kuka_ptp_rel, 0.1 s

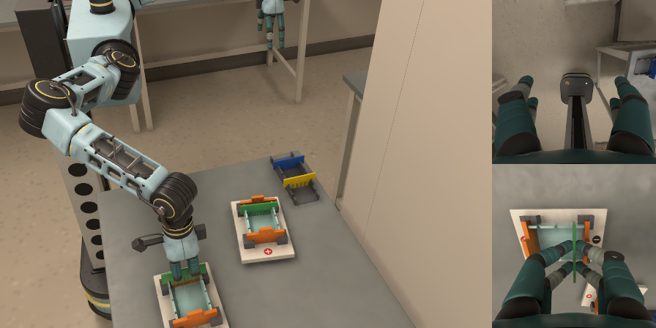R joints 59 126 -83 91 109 -71 -134, 168 -672 104, 0 0 -100, -11 99 0, 0, tips 19 -7 130, 19 8 131, -19 8 130, -19 -7 131. L joints 104 9 -82 60 -83 106 -38, 538 38 272, 0 0 -100, 0 -100 0, 112, tips 19 66 131, 19 -66 131, -19 -66 131, -19 66 131. Torso joints 651. Base. Camera 164 -1292 921, 17 74 -65, 98 -22 0

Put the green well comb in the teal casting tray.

R: PTP_REL {A1 0.02, A2 -0.18, A3 -0.25, A4 -0.04, A5 -0.06, A6 0.26, A7 0.06}
